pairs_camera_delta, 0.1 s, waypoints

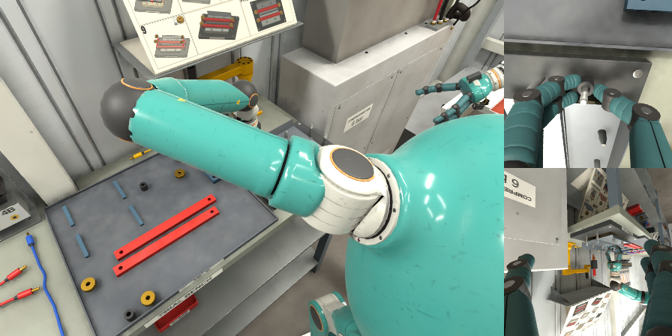R 525 -182 883, -83 36 42, -2 74 -67, 126, tips 0 -75 146, 12 74 147, -12 74 147. L -4 -12 870, 7 66 75, -63 -55 55, 15, tips 0 14 145, 12 -16 147, -12 -19 146. Base. Camera 683, 0 -67 -74

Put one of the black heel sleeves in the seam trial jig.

R: position x=+0 y=+0 z=+0 rotation rx=-0.1 ry=+0.0 rz=+0.0 thumb thumb_x=+0 thumb_y=+0 thumb_z=+0 index index_x=+0 index_y=+0 index_z=+0 middle middle_x=+0 middle_y=+0 middle_z=+0 | L: position x=+0 y=+0 z=-1 rotation rx=-0.2 ry=-0.2 rz=+0.2 grip=-15 thumb thumb_x=+0 thumb_y=-3 thumb_z=-1 index index_x=+0 index_y=+4 index_z=-1 middle middle_x=+0 middle_y=+0 middle_z=+0 | base forward=+0 left=+0 turn_left=+0.0
